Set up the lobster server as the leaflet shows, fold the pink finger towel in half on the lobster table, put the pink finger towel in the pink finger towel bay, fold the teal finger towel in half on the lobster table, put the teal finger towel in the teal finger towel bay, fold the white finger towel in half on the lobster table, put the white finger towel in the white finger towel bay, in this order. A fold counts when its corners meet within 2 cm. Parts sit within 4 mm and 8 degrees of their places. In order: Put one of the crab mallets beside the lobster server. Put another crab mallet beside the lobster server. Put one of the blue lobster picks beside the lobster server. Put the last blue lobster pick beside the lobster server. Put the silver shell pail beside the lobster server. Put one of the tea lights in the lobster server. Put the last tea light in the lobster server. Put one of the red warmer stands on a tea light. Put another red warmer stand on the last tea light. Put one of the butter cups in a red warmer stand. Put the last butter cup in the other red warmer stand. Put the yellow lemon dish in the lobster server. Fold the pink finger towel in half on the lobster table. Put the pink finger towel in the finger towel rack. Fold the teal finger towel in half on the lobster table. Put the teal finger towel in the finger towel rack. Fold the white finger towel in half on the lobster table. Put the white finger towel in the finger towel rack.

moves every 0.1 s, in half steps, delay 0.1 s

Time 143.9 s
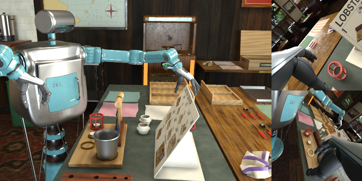C517 R400586486500600500576500565050t516514625i521580626m504579625e317556479 L571604585500600500407500537096t515509624i521398625m504398625e500567649

L508520487
L510528481
L512536479
L513542476
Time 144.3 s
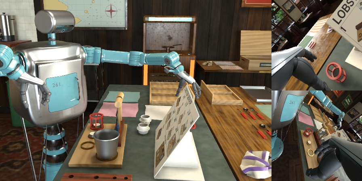C517 R400586486500600500576500565050t516514625i521580626m504579625e317556479 L573610582500600500407500537096t515509624i521397625m504397625e501569644

L513548476
L510552481
L508548487
L506540492
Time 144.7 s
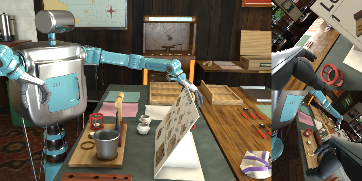C517 R400586486500600500576500565050t516514625i521580626m504579625e317556479 L575621578500600500407500537096t515509624i521397625m504397625e500573638

L502534495
L499530498
L500524500
L502516499
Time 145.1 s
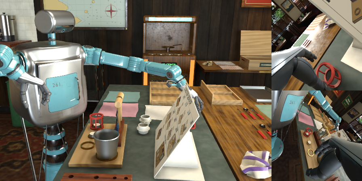C517 R400586486500600500576500565050t516514625i521580626m504579625e317556479 L575627577500600500407500537096t515509624i521397625m504397625e500576636

hold
L500502500
hold
hold
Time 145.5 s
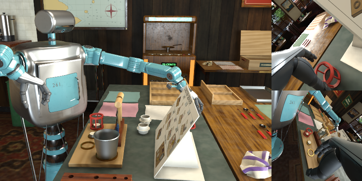C517 R400586486500600500576500565050t516514625i521580626m504579625e317556479 L576628577500600500407500537096t515509624i521397625m504397625e499576636

hold
L500506500t500496500i500505500m500505500
L499512498t500495501i500503501m500501500
L499520496t500498500i500502500m500502500
L501524496t500500501
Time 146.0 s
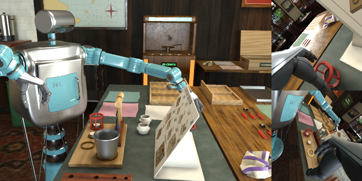C517 R400586486500600500576500565050t516514625i521580626m504579625e317556479 L575630577500600500407500537091t515506624i521400626m504399625e499577635

L501520497t500496501i500504500m500503500
L501514497t500499500i500499500m501500500
L500508500t500498500i500501500m500502500
Lt500503499i501499500
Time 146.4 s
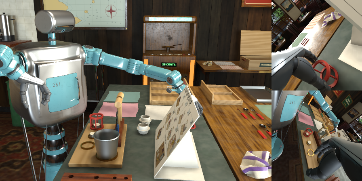C517 R400586486500600500576500565050t516514625i521580626m504579625e317556479 L576634576500600500407500537088t515503625i521401626m504400625e499578634

Lt500502500i500501500
Lt500495501i500504500m500503500
Lt500499500i500499500m500501500
Lt500502499i500500499m500502500
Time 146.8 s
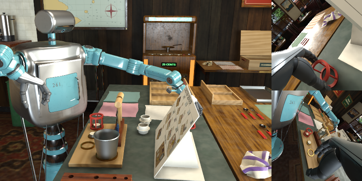C517 R400586486500600500576500565050t516514625i521580626m504579625e317556479 L576634576500600500407500537084t515502626i521404626m504403625e499578634

Lt500501499i500503499m500505500
Lt500499499i500504500
Lt500497500i500505500m500505500
Lt500496500i500506500m500505500
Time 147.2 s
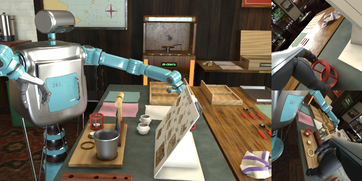C517 R400586486500600500576500565050t516514625i521580626m504579625e317556479 L576634576500600500407500537080t515502625i521407625m504408625e499578634

Lt500496500i500504500m500501500
Li500505500m500499500
Lt500497500i500505500
Lt500496500i501500500m500499500
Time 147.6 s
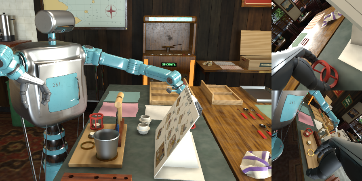C517 R400586486500600500576500565050t516514625i521580626m504579625e317556479 L576634576500600500407500537073t515498625i521413625m504408625e499578634

Li500499500
Lt501500500i500502500m500501500
Lt500496500i500506500m500502500
Lt500491500i500509500m500504500
